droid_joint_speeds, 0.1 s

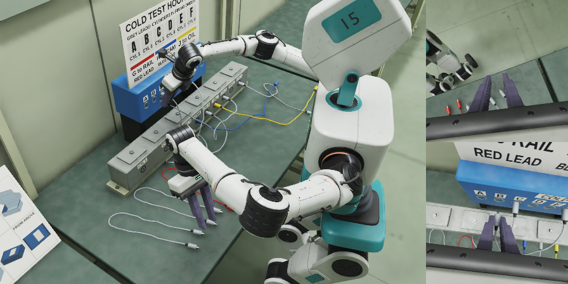R joints 103 10 -89 61 74 -89 68, 659 -93 230, 42 -14 -89, -31 -95 1, 14. L joints 129 53 -125 101 -64 105 11, 371 347 200, -32 19 -93, 50 87 0, 27. Torso joints 301. Base. Camera 185 977 1103, 19 -71 -68, -96 -28 1

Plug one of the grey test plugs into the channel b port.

[-0.04, -0.08, 0.00, -0.26, -0.02, 0.07, -0.16, 1.00, -0.01, 0.00, 0.00, -0.01, 0.00, 0.00, -0.01, 0.79, 0.000, 0.000, 0.000, 0.00]
